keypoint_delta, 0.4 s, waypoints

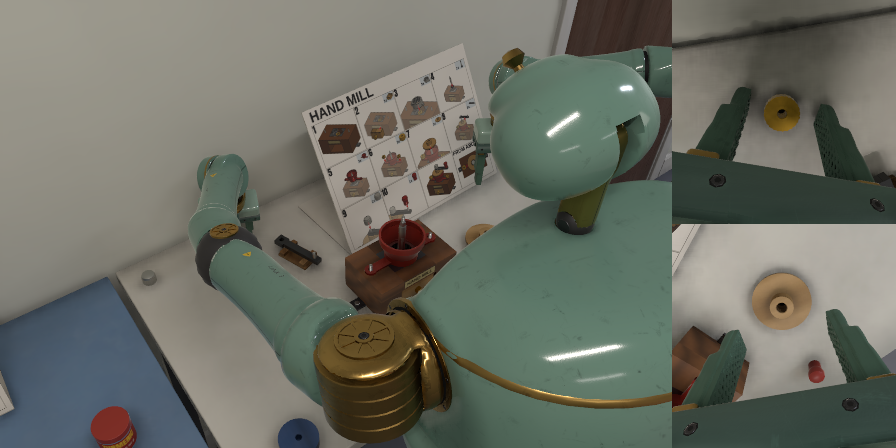R 292 781 948, 0 100 0, 100 0 1, 66. L -231 911 941, -7 95 30, 97 0 22, 52. Base. Camera 1731, -2 69 73, 100 2 0

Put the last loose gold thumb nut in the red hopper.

R500500500 L501500500448499488549499511 B500500500
